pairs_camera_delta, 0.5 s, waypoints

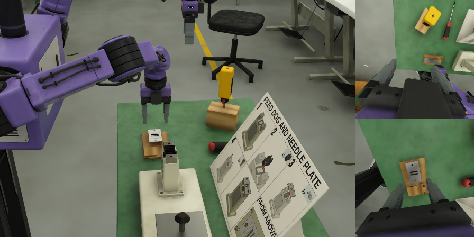R -74 0 1379, -3 86 51, 99 -4 11, 60. L 36 -279 1391, -2 86 52, 3 52 -85, 94. Base. Camera 812, 2 -86 -52

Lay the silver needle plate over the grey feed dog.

R: position x=-2 y=+21 z=+26 rotation rx=+0.3 ry=+0.1 rz=-0.3 | L: position x=+0 y=+0 z=+0
